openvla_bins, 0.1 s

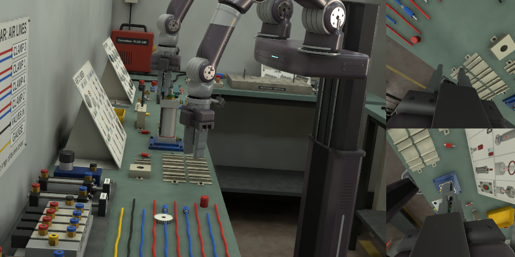R -100 -125 2035, -9 97 23, -99 -12 10, 12. L 2 63 1653, -9 97 23, -57 -24 78, 39. Base. Camera 543, 9 -97 -22

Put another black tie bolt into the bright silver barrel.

127 130 128 128 128 128 0 128 128 128 128 128 128 105 128 128 128
